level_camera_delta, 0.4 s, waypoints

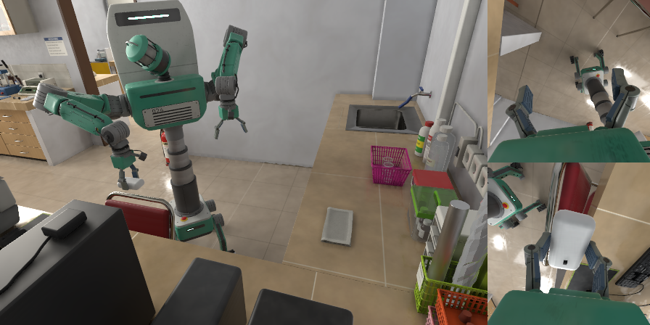R -496 591 1001, 0 100 0, -31 0 -95, 57. L -91 492 1187, 0 100 0, -93 0 -38, 116. Base. Camera 766, -3 47 88, 100 7 0

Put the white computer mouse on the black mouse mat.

R380500472500552500494 L500500500500500500500 B500500500
